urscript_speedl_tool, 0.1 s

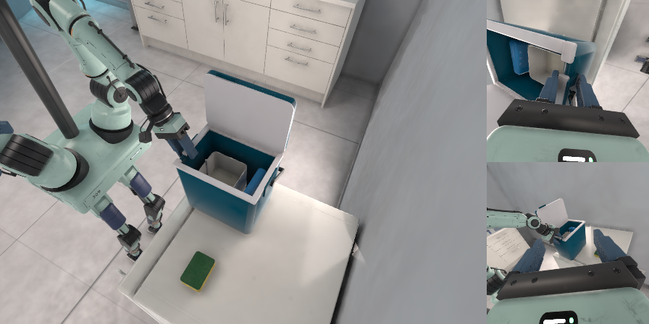R -457 431 354, 97 13 23, 22 6 -97, 94. L -147 659 536, 42 88 -22, -78 47 41, 36. Camera 877, 2 79 61, 100 -3 0

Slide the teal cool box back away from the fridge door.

speedl(in_tool([0.000, 0.000, 0.000, 0.00, 0.00, 0.00]), a=5) # right
rq_move(0) # right
speedl(in_tool([-0.007, -0.139, 0.080, 0.00, 0.00, 0.00]), a=5) # left
rq_move(255) # left
